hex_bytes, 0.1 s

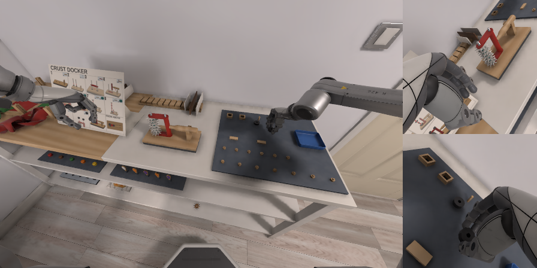R 336 475 497, 0 100 0, -1 0 100, 22, tips 15 31 134, 25 69 135, 6 70 136, -11 47 60. L -404 328 377, 0 100 0, -63 0 -78, 30, tips 15 -28 135, 26 -74 136, 7 -74 135, -11 -44 71. Base. Head 0 46. Camera 532, 0 72 70, 100 0 0

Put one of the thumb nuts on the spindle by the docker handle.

8517FD7598028007E5EE4800800800800800800800800800800800800800800800800800800B67800800800800800800800800800800800800800800800800800
